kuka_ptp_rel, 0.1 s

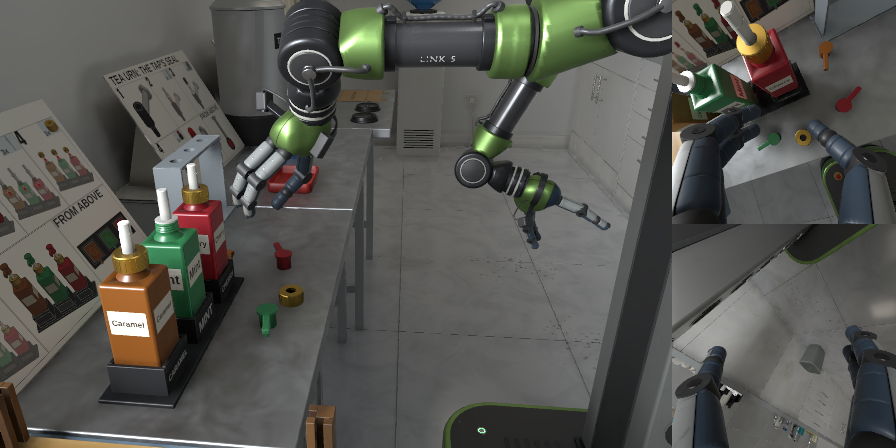R joints -5 -5 32 18 -101 35, 17 -205 734, -65 -15 -75, 69 -52 -50, 126, tips 0 -75 146, 12 74 147, -12 74 147. L joints 2 -1 91 33 -84 46, 540 178 937, 52 2 -86, -43 -86 -28, 52, tips 0 35 145, 12 -34 147, -12 -34 146. Torso joints 822. Base. Camera 348 871 1217, 12 -91 -41, -99 -12 -2

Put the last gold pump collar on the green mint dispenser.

R: PTP_REL {A1 0.01, A2 0.04, A3 -0.05, A4 -0.01, A5 0.01, A6 -0.01}
L: PTP_REL {A1 0.08, A2 0.23, A3 -1.01, A4 1.65, A5 2.71, A6 7.39}
L: GRIP(51.5)
